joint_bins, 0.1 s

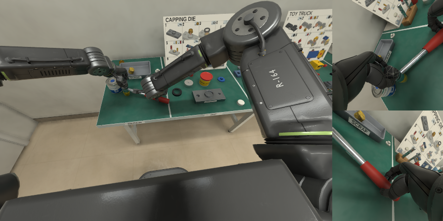R joints 108 8 -128 103 64 -69 125, 514 -20 30, 0 0 -100, 93 -35 0, 23, tips 13 22 104, 21 57 105, 6 58 105, -9 36 47, -18 35 42. L joints 112 40 -124 103 69 -44 46, 579 152 98, 5 15 -99, -90 44 2, 17, tips 12 -20 104, 13 -61 105, 6 -38 53, -8 -36 47, -18 -35 43. Torso joints 592. Base. Camera 122 -8 499, 54 -7 -84, -13 -99 0

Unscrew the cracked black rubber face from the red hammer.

128 128 128 128 128 128 128 25 128 128 128 128 128 128 128 128 128 128 128 128 128 128 128 128 127 128 128 127 125 133 4 128 128 128 128 128 128 128 128 128 128 128 128 128 128 128 128 128 128 128
